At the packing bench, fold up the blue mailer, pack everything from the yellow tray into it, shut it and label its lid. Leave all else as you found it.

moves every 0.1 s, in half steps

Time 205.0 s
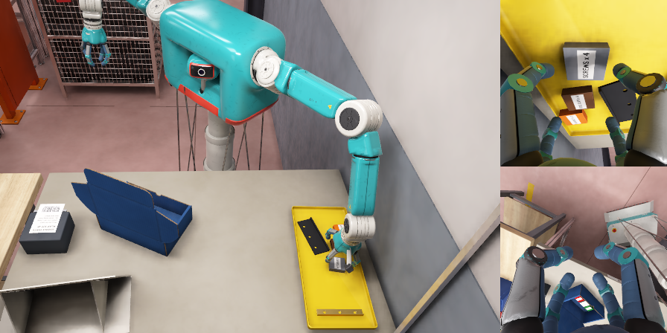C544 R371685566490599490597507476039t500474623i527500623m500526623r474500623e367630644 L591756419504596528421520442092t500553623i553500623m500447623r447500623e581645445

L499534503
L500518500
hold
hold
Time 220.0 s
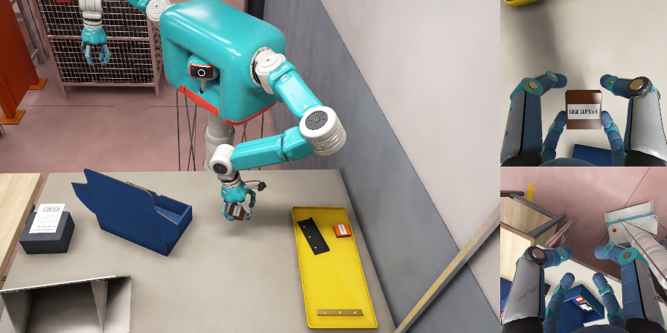C544 R371685566490599490597507476039t500474623i527500623m500526623r474500623e367630644 L507735438527596495552480417059t500535623i535500623m500462623r462500623e553646430

L391494511500508500500
L393494512500508500500m500516496r516500496e402516484
L393494512499508503500
L393494512498510501500m500516496r517500496
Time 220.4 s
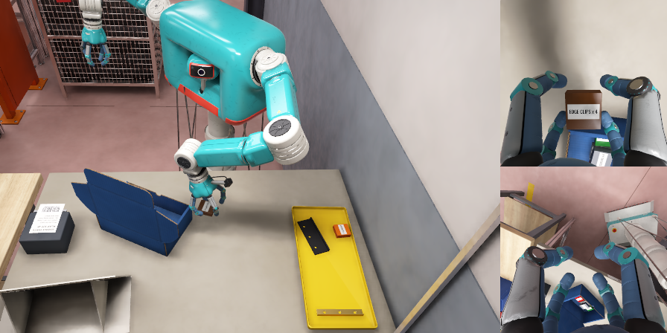C544 R371685566490599490597507476039t500474623i527500623m500526623r474500623e367630644 L483735441527596493547480414059t500535623i535500623m500462623r462500623e531650426

L392494513500510500500m500517496
L392492513501508502500
L392492513501508502500r518500496
L393494512500508500500m500518496
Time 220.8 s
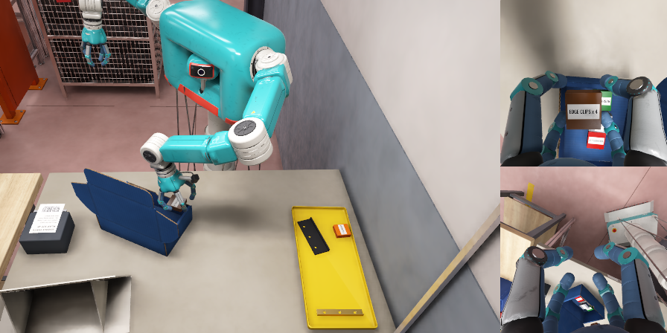C544 R371685566490599490597507476039t500474623i527500623m500526623r474500623e367630644 L459734443526596492542481411059t500535623i535500623m500462623r462500623e509655429

L393494512498508501500
L395498511498508501500r519500495
L401512510501508502500m500519495
L418530507501508502500
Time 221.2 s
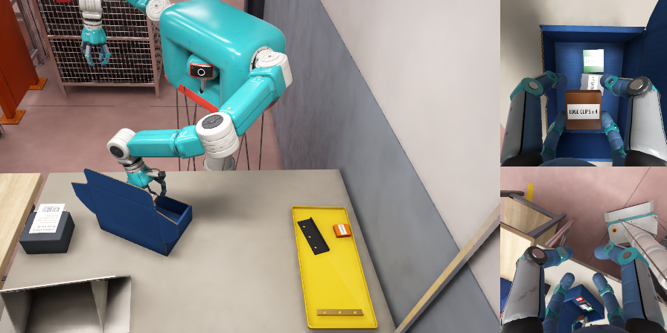C544 R371685566490599490597507476039t500474623i527500623m500526623r474500623e367630644 L436735445526596490536481409059t500535623i535500623m500462623r462500623e489659438

L451556499r520500495
L478574494m500520495
L494572494
L500560496r520500495
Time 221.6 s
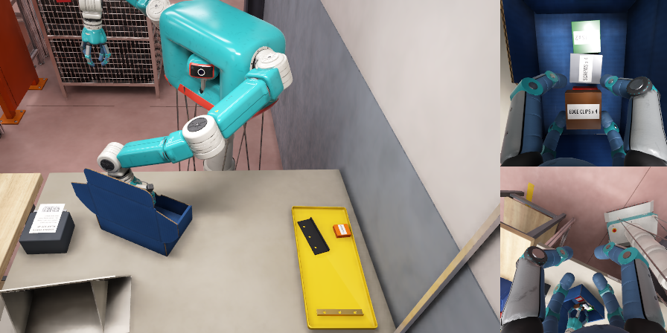C544 R371685566490599490597507476039t500474623i527500623m500526623r474500623e367630644 L428749445526596490534481408059t500535623i535500623m500462623r463500623e481668446

L501544497m500521495r521500495
L502528499498500501500t500507500i507500500m500515496r515500496
L503514501t500513500i512500500m500508498r508500498
Lm500506498r506500498
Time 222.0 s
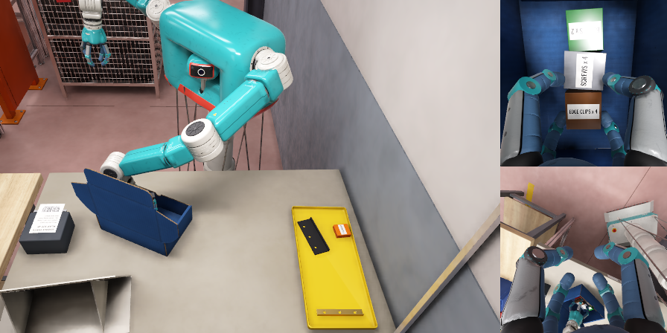C544 R371685566491599490597507476039t500474623i527500623m500526623r474500623e367630644 L428757444525596489534481408066t500541623i540500623m500462623r462500623e480673448

L500496500m500504498r504500498
Lt500502500m500503499r503500499
Li502500500m500502499r501500499
Lm500501500r500500499
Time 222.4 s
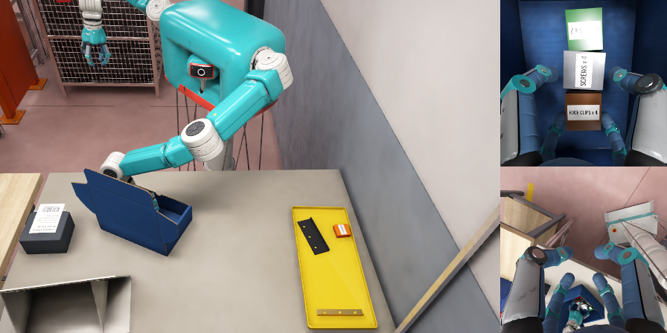C544 R371685566491599490597507476039t500474623i527500623m500526623r474500623e367630644 L428757444525596489534481408074t500548623i547500623m500460622r461500623e480673448

Lm500499500r499500500
Lm500497500r498500500
Lm500496500r497500501
Lm500496501r496500501
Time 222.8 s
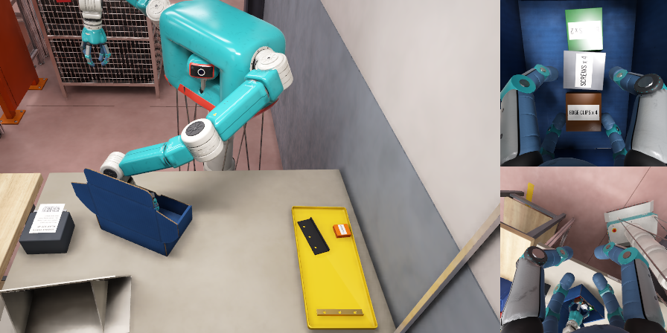C544 R371685566491599490597507476039t500474623i527500623m500526623r474500623e367630644 L428757444525596489534481408076t500548623i548500623m500458622r458500622e480673448

Lm500495501r495500501
Lr496500500
Lm500497500r497500500
hold
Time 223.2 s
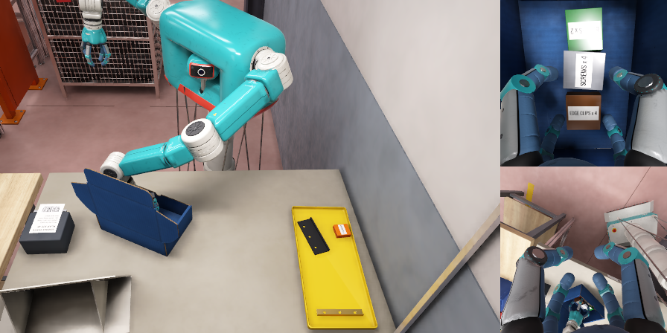C544 R371685566491599490597507476039t500474623i527500623m500526623r474500623e367630644 L428757444525596489534481408081t500548623i548500623m500453623r453500623e480673448

hold
L502464503
L506430506
L515408510500504500500
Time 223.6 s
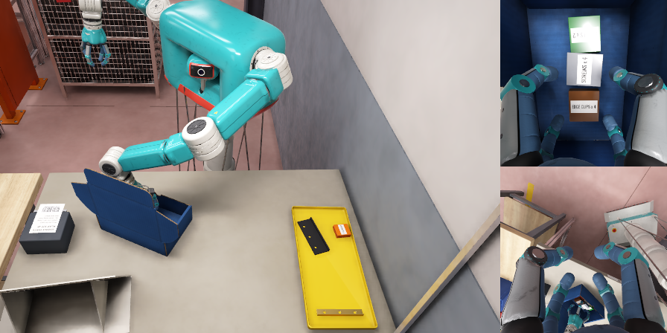C544 R371685566491599490597507476039t500474623i527500623m500526623r474500623e367630644 L429750445525596489534480408082t500548623i548500623m500452623r453500623e481668445

L529404510504510500500t500501500i502500500m500498500r498500500
L555430507509520499500
L578464503512530497500
L591488500512536497500t500501500
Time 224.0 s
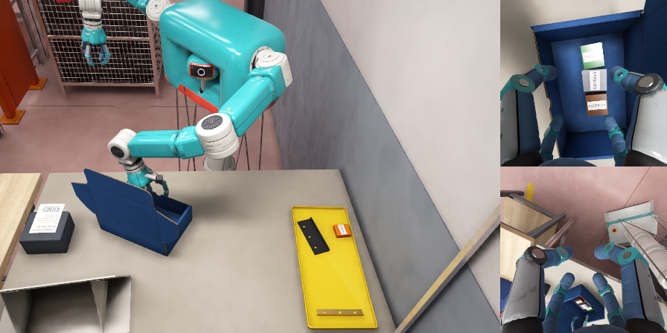C544 R371685566491599490597507476039t500474623i527500623m500526623r474500623e367630644 L440735446524597490521485403084t500549623i549500623m500451623r451500623e493658435

L591498500512536497500
L589502501515536498500e573482471
L589502501515536498500e576486476
L588502499512536497500e577488480
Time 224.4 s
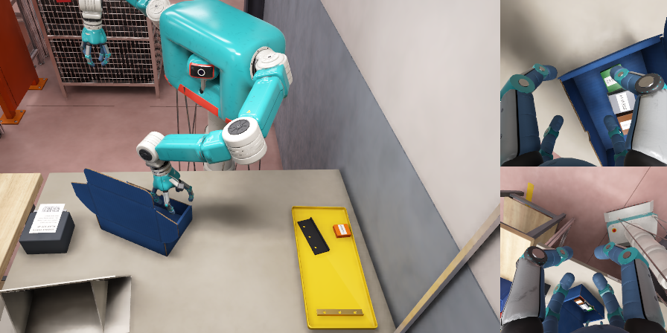C544 R371685566491599490597507476039t500474623i527500623m500526623r474500623e367630644 L459736446523597494492495400085t500549623i549500623m500451623r451500623e511655428

L588502499512534497500
L588502499514534496500
L588502499515536498500
L591502500513536499500
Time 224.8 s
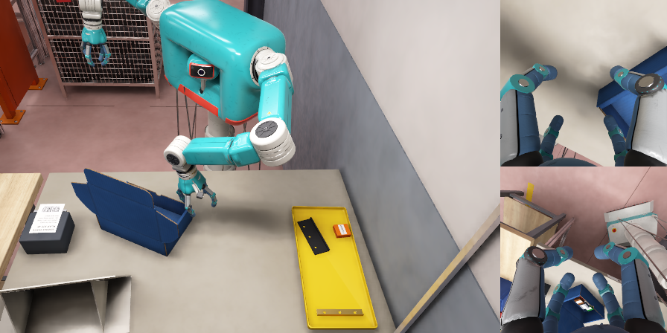C544 R371685566491599490597507476039t500474623i527500623m500526623r474500623e367630644 L478736446523597497466505406085t500549623i549500623m500451623r451500623e528652426

L591502500512536497500
L588502499512536497500
L588502499513536499500
L589502501513534499500
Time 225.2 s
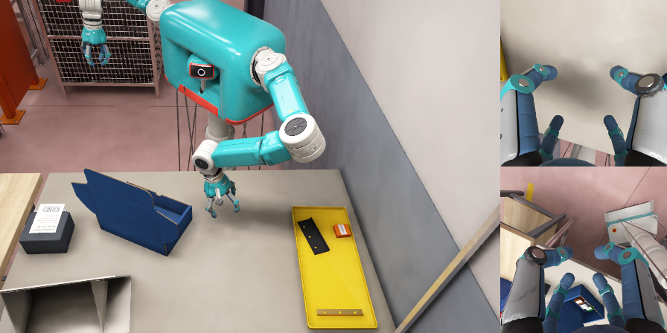C544 R371685566491599490597507476039t500474623i527500623m500526623r474500623e367630644 L498737445523597500442514420085t500549623i549500623m500451623r451500623e546648428

L589502501513534499500
L589502501514536496500
L588502499512536497500
L588502499513536499500
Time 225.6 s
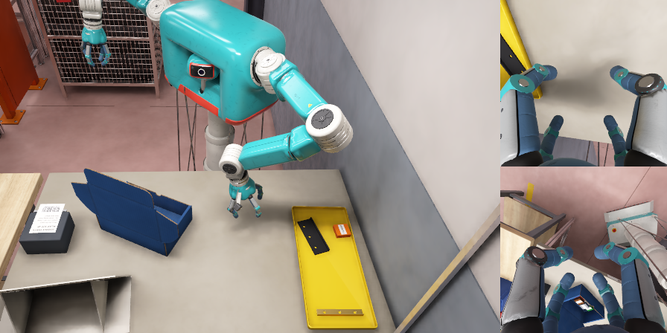C544 R371685566491599490597507476039t500474623i527500623m500526623r474500623e367630644 L517738445525597503423522440085t500549623i549500623m500451623r451500623e562643433

L590502498513536499500
L588502499513536499500
L589502501513536499500
L586502500512536497500
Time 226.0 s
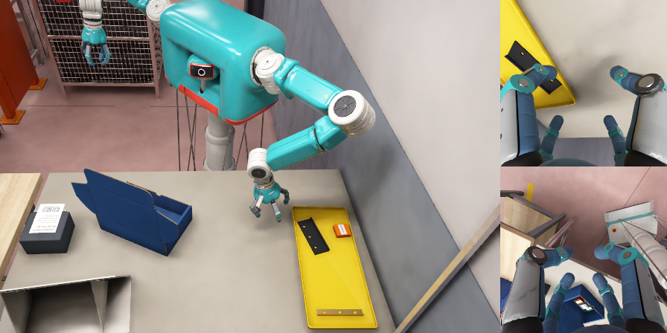C544 R371685566491599490597507476039t500474623i527500623m500526623r474500623e367630644 L537739445527596506410527466085t500549623i549500623m500451623r451500623e576637442

L586502500512536497500
L588502499513536499500
L589502501513534499500
L588502499513536499500
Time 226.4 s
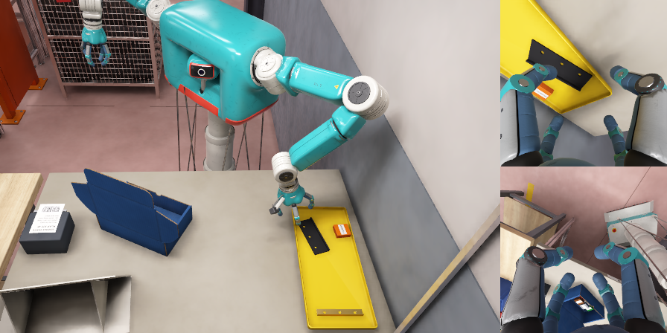C544 R371685566491599490597507476039t500474623i527500623m500526623r474500623e367630644 L556740445530595507405530494085t500549623i549500623m500451623r451500623e584631451

L588502499513536499500
L588500499513536499500
L589500501512536497500
L588502499512536497500
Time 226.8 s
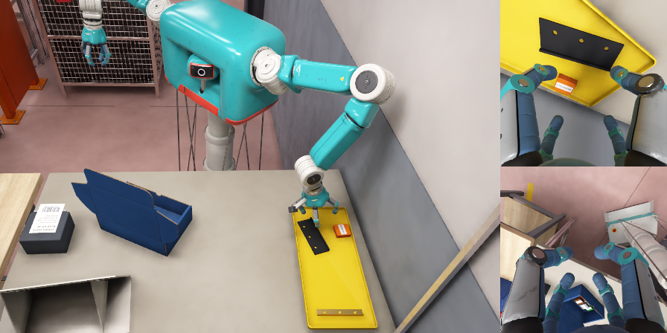C544 R371685566491599490597507476039t500474623i527500623m500526623r474500623e367630644 L576740445533594508408530523085t500549623i549500623m500451623r451500623e589626458

L588504499513536499500e513490522
L588506499513536499500
L583512499511534498500
L563528500509526499500
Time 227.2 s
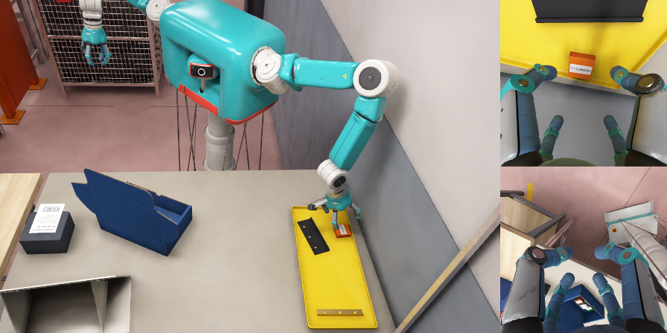C544 R371685566490599490597507476039t500474623i527500623m500526623r474500623e367630644 L595742445536593508418528549085t500549623i549500623m500451623r451500623e590625461

L534540499506516499500
L513526499
L504508500500502500500
hold
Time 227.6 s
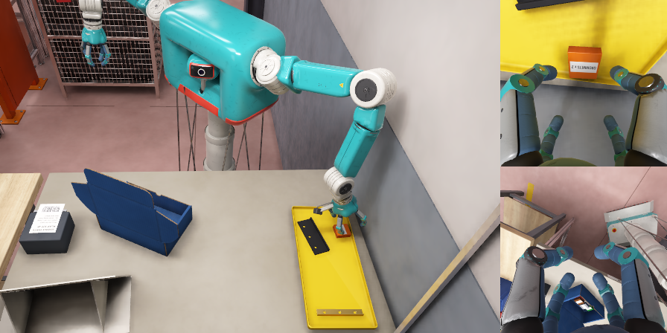C544 R371685566491599490597507476039t500474623i527500623m500526623r474500623e367630644 L600748445537593508422526556085t500549623i549500623m500451623r451500623e589628457

hold
L518510503500504500500
L534524503500508500500
L534532503500506500500
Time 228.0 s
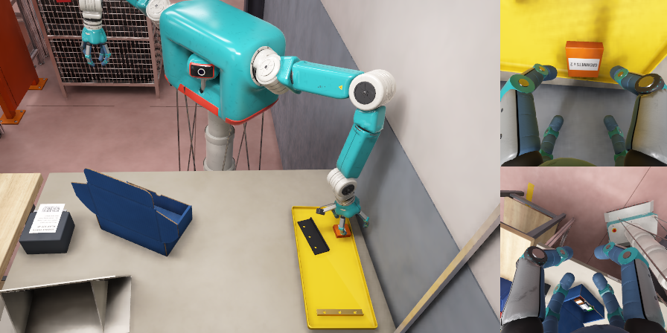C544 R371685566490599490597507476039t500474623i527500623m500526623r474500623e367630644 L603751445537593507423526559085t500549623i549500623m500451623r451500623e588630455

L523536503500504500500
L511536503
L502534499
L502520499
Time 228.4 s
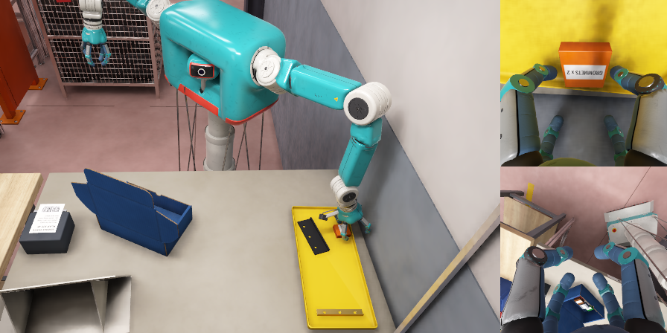C544 R371685566491599490597507476039t500474623i527500623m500526623r474500623e367630644 L606759446537593506424526560085t500549623i549500623m500451623r451500623e586637450

hold
L501500502499500498500t500496500i496500500m500504500r504500500
Lt500488500i488500500m500512500r512500500
Lt500488500i488500500
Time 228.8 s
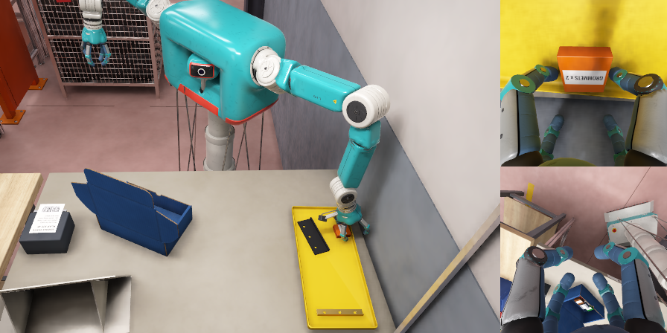C544 R371685566490599490597507476039t500474623i527500623m500526623r474500623e367630644 L606760446537593506424526560077t500545623i545500623m500455623r455500623e585638450

Lt500499500i498500500m500502500r502500500
Lt500496500i493500499m500506499r506500499
Lt500492499i488500498m500511498r511500498
Lt500490498i486500497m500513497r513500497
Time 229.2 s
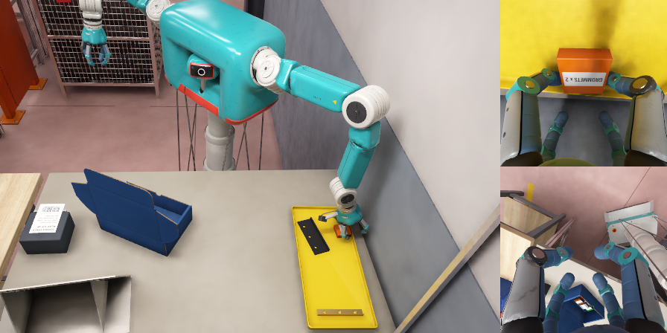C544 R371685566490599490597507476039t500474623i527500623m500526623r474500623e367630644 L606760446537593506424527560062t500539623i539500623m500464623r464500623e585638450

Lt500488498i484500497m500513497r513500497
hold
hold
Lt500491498i487500498m500499501r499500501
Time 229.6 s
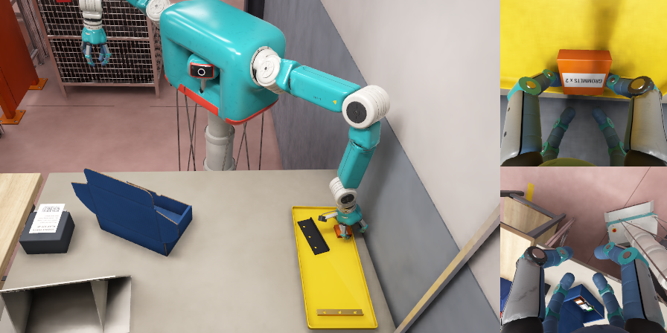C544 R371685566490599490597507476039t500474623i527500623m500526623r474500623e367630644 L606760446537593506424527560048t500538623i538500623m500476620r476500620e585638450

L500492500t500494499i491500499m500494502r494500502
L500466500t500496499i493500499m500492502r492500502
L500436500i494500499m500492501r492500501
L495414503501498502500t500497499i495500499m500494501r494500501
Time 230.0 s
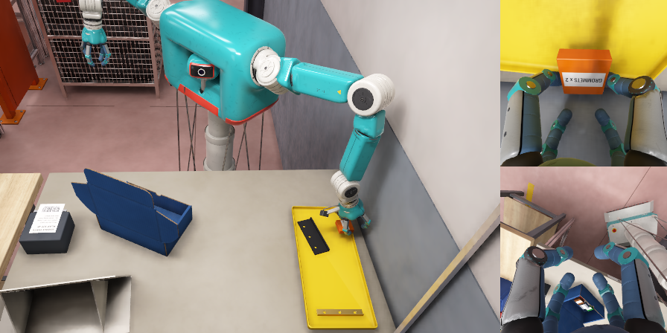C544 R371685566490599490597507476039t500474623i527500623m500526623r474500623e367630644 L606751445537593506424527560057t500539623i539500623m500468622r468500622e588632454

L483406503501492502500t500494499i492500498m500500501r500500501
L456424500498480501500t500490498i486500497m500507499r507500499
L432454499498468501500t500488498i484500497m500510498r510500498
L419478497498464501500
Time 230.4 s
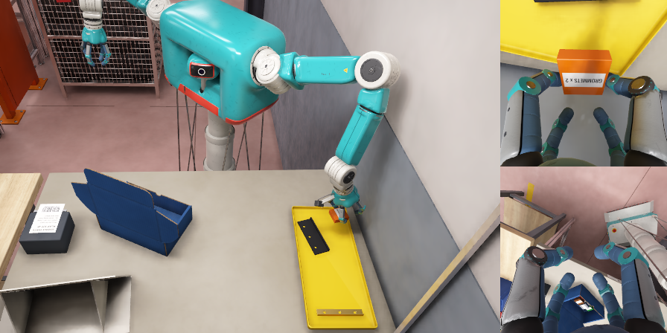C544 R371685566490599490597507476039t500474623i527500623m500526623r474500623e367630644 L595737445535593511415527545050t500538623i538500623m500474621r474500621e591621465

L418492495498464501500t500491498i487500497m500502499r502500499
L419496497498462501500t500494499i490500498m500496501r496500501
L417496498498462501500t500495499i492500499m500493502r493500502
L417496498498462501500t500496499i494500499m500493501r493500501
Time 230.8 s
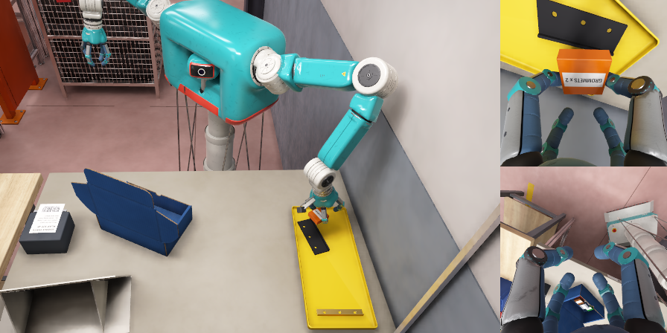C544 R371685566490599490597507476039t500474623i527500623m500526623r474500623e367630644 L577737445531593519406527519054t500538623i539500623m500471622r471500622e590624460

L419496497497464499500t500496499i495500499m500494501r494500501
L421496496497464499500
L421496496498464501500t500493498i490500498m500502499r502500499
L419496497498462501500t500489498i484500497m500509498r509500498
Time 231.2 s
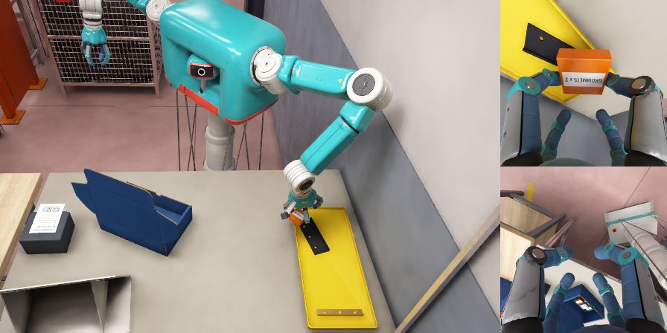C544 R371685566490599490597507476039t500474623i527500623m500526623r474500623e367630644 L559736444525594525404527492056t500538623i539500623m500468622r469500622e586629454

L420496498498462501500i483500497
L420496498498464501500
L421494496498464501500t500491498i487500497m500501500r501500500
L421494496498462501500t500493499i490500498m500496501r496500501
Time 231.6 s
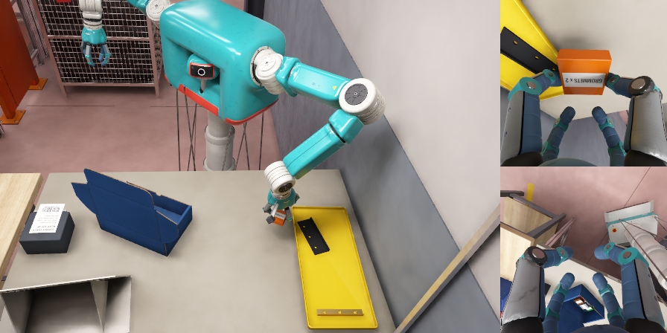C544 R371685566490599490597507476039t500474623i527500623m500526623r474500623e367630644 L541736443516594530410527464049t500538623i538500623m500475621r475500621e581633447

L420496498497462499500t500495499i493500498m500493501r493500501
L420496498497464499500t500496499i494500499m500493501r493500501
L420496498497464502500t500497499i495500499m500494501r494500501
L419496497497464502500t500495499i492500499m500499501r499500501
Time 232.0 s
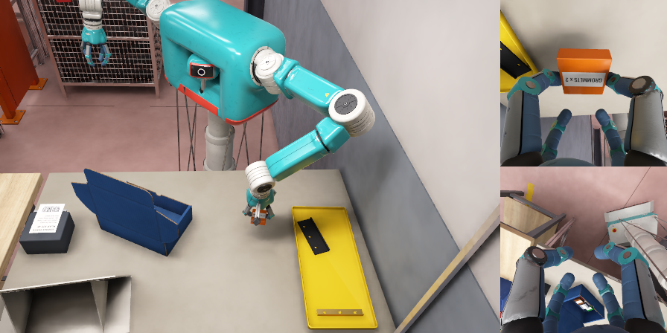C544 R371685566490599490597507476039t500474623i527500623m500526623r474500623e367630644 L523735443507595531424526440058t500539623i539500623m500468622r468500622e574638441

L420496498498462501500t500490498i487500497m500505499r505500499e458514472
L420494498498462501500t500488498i484500497m500509498r509500498
L421494496496464500500
L422496497496464500500t500490498i486500497m500503499r503500499
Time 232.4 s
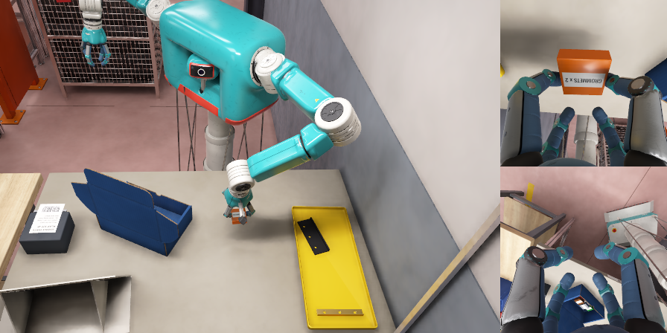C544 R371685566490599490597507476039t500474623i527500623m500526623r474500623e367630644 L505735442499595530444524421049t500537623i538500623m500475620r475500620e565641435

L421496500498462501500t500493499i489499498m500497501r497500501
L420494498498462501500t500495499i492499499m500494502r494500502
L419494497497462499500t500496499i493499499m500493502r493500502
L420496498496462500500t500497499i495499499m500494501r494500501
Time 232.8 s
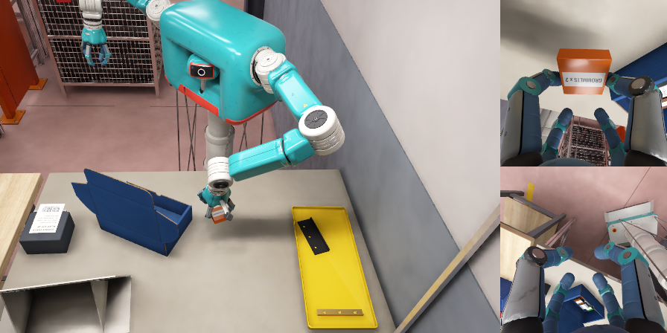C544 R371685566490599490597507476039t500474623i527500623m500526623r474500623e367630644 L487734442490596527469523408055t500539623i539500623m500470622r470500622e555644430

L420496498497464502500m500495501r495500501
L420494498498464501500t500494499i492499499m500500499r500500499
L422494497497462499500t500490498i486499497m500507498r507500498
L420496498496462500500t500488498i484499497m500509498r509500498
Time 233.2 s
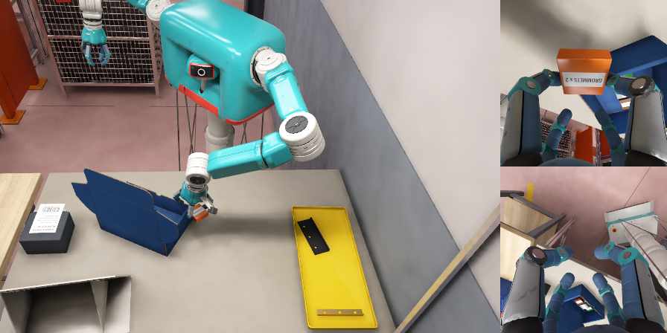C544 R371685566490599490597507476039t500474623i527500623m500526623r474500623e367630644 L469734441483596521496521402054t500538623i538500623m500471621r471500621e543648427

L421496500497464502500i484499496
L422494497497464502500t500490498i486499497m500503499r503500499
L422498497497462499500t500493499i489499498m500497501r497500501e433506498
L423512499497464499500t500495499i492499498m500494501r494500501e428510501
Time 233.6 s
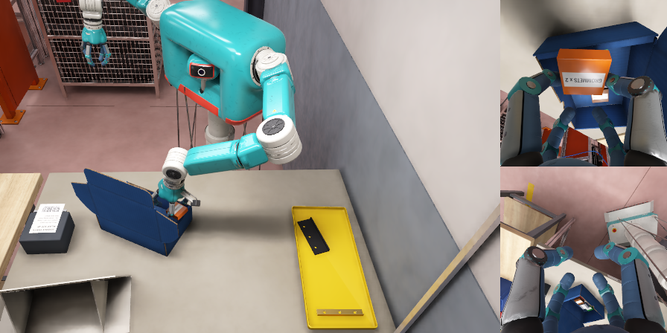C544 R371685566490599490597507476039t500474623i527500623m500526623r474500623e367630644 L451734440478597514523519405051t500538623i538500623m500474621r474500621e529650426

L432530496497468502500t500496499i493499499m500493502r493500502
L456552493498480501500t500496499i495499499m500494501r494500501
L482570492500492500500i494499499
L496572493t500492498i489499498m500503499r503500499
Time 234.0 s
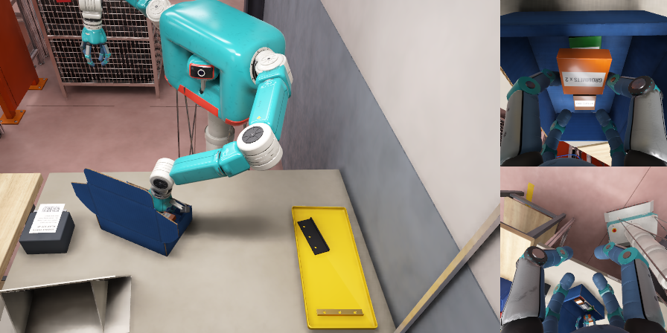C544 R371685566490599490597507476039t500474623i527500623m500526623r474500623e367630644 L442747439476597511535519408057t500539623i539500623m500467622r468500622e518658427

L498562497498500501500t500489498i485499497m500508498r508500498
L499546498i484499497m500509498r509500498
L502532499t500492499i488499498m500504499r504500499
L503514501t500498500i496500500m500498501r498500501
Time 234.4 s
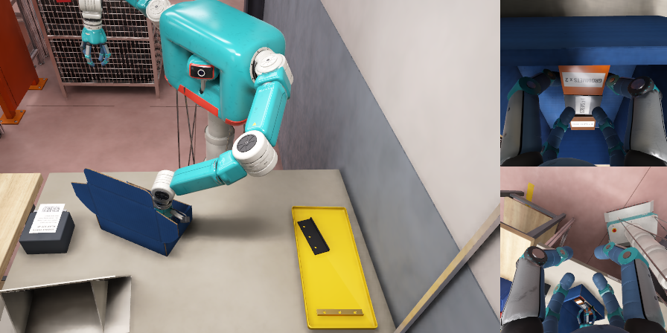C544 R371685566491599490597507476039t500474623i527500623m500526623r474500623e367630644 L442757438476597510534518408049t500538623i539500623m500475620r475500620e516665429

Lt500501500i501500500m500494501r494500501
Lt500502500i502500500m500492501r492500501
Lt500503500i503500500m500493501r493500501
L500498500t500504500i504500500m500493501r493500501
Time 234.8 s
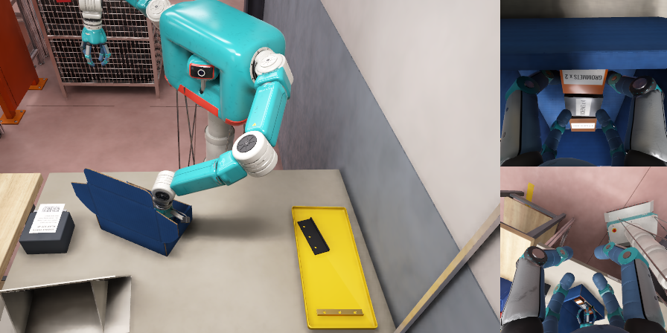C544 R371685566491599490597507476039t500474623i527500623m500526623r474500623e367630644 L442757438476597510534518408060t500541623i542500623m500467622r467500622e516665429

Lt500510499i510500499m500486501r486500501
Lt500507500i507500500m500487501r487500501
Lt500503500i503500500r489500501
Lm500495500
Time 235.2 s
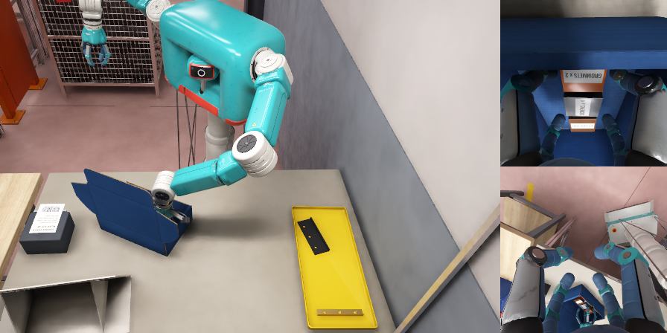C544 R371685566491599490597507476039t500474623i527500623m500526623r474500623e367630644 L442757438476597510534518408080t500548623i549500623m500454623r454500623e516665429

Lm500497500
hold
hold
L502464503
L506430506
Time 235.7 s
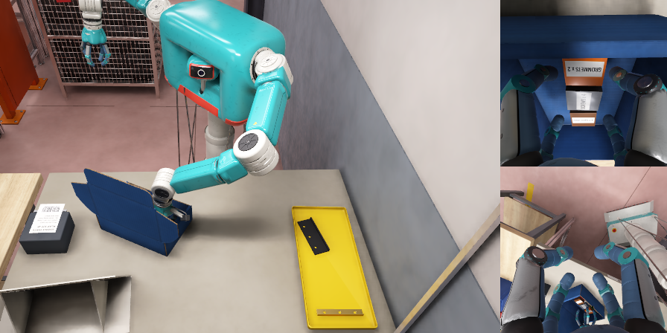C544 R371685566491599490597507476039t500474623i527500623m500526623r474500623e367630644 L442752438476597510534518408082t500548623i548500623m500453623r453500623e516664428

L514410508
L529406510499504498500t500504500i504500500m500496500r495500500e536438490
L560430507498510497500t500509500i509500500m500491500r490500500e553440492
L590464503498516497500m500491500
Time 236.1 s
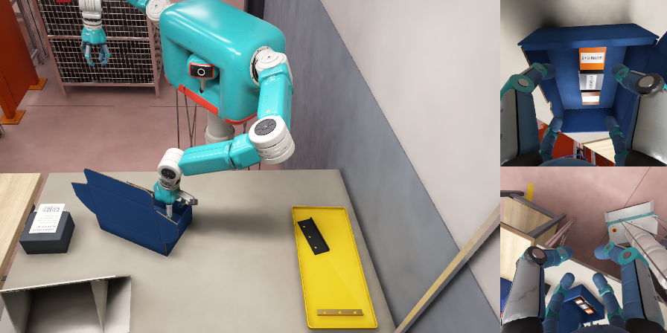C544 R371685566491599490597507476039t500474623i527500623m500526623r474500623e367630644 L452736440478597510530516406093t500553623i553500624m500447623r447500624e525651426

L608488501497520495500
L609498500497520495500
L607504500497520495500t500501500
L607504500495520496500
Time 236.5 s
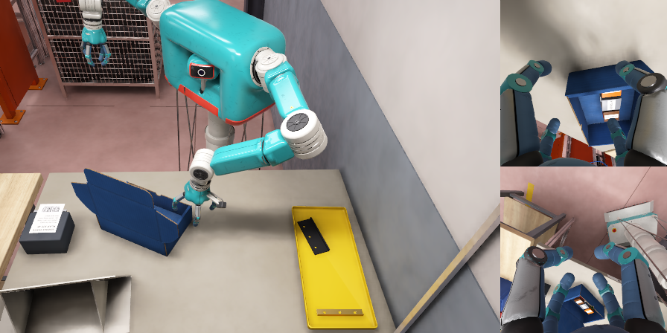C544 R371685566491599490597507476039t500474623i527500623m500526623r474500623e367630644 L476736440483598510516513402100t500557623i557500623m500443623r443500624e544646427

L608504499495520496500
L608504499495520496500
L608504499497518495500
L609506500496518493500
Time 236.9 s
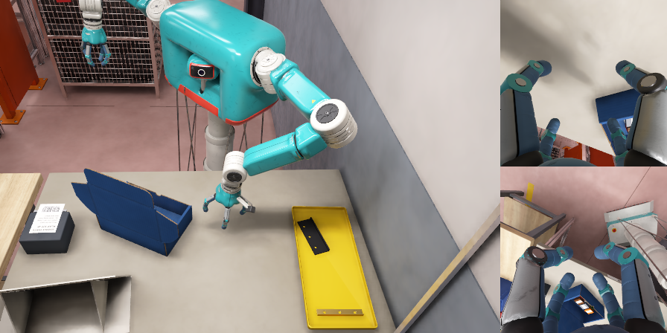C544 R371685566491599490597507476039t500474623i527500623m500526623r474500623e367630644 L500737439487599509502509400100t500557623i557500623m500443623r443500624e562641433

L609504500495520496500
L608504499495520496500
L608504499495520496500
L608504501497518495500
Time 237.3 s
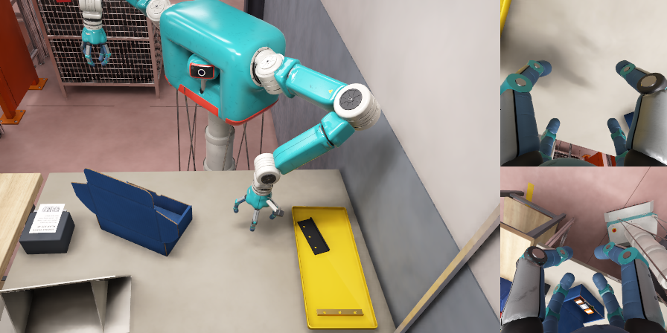C544 R371685566491599490597507476039t500474623i527500623m500526623r474500623e367630644 L524739439491599506487505401100t500557623i557500623m500443623r443500624e577635444

L608504499497518495500
L608504499495520496500
L608504499495520496500
L607504500495520496500
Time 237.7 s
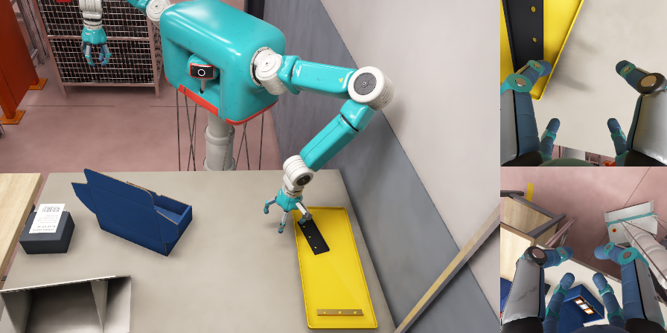C544 R371685566491599490597507476039t500474623i527500623m500526623r474500623e367630644 L547740438495600504472503404100t500557623i557500623m500443623r443500624e587628455

L607504500495520496500
L607508500494518494500
L599516499495518496500e512492521
L585528498498516497500e506506503
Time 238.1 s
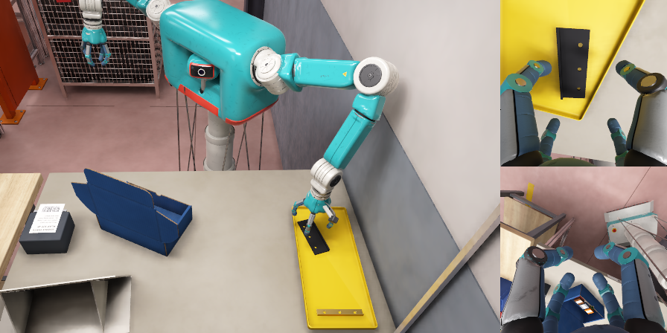C544 R371685566490599490597507476039t500474623i527500623m500526623r474500623e367630644 L570743438499600501460500409100t500557623i557500623m500443623r443500624e591624462

L555544498498510497500
L522552498
L506534499499502498500
L502510499
